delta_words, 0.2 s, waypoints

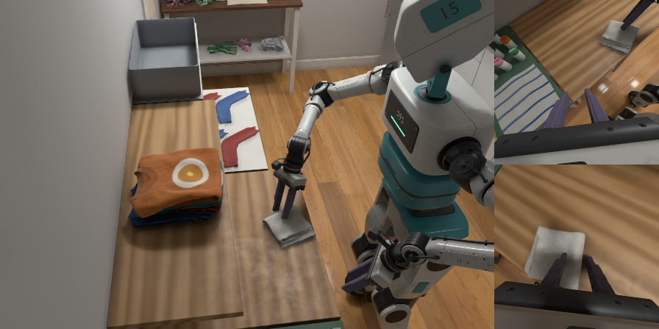R 123 1215 1127, -20 92 -33, -50 19 85, 48. L 293 1094 748, -45 86 23, 45 0 89, 40. Base. Camera 2006, 0 66 75, 100 0 0

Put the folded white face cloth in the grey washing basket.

R down 2 away 1 tipaway 1 L right 0 B500500500
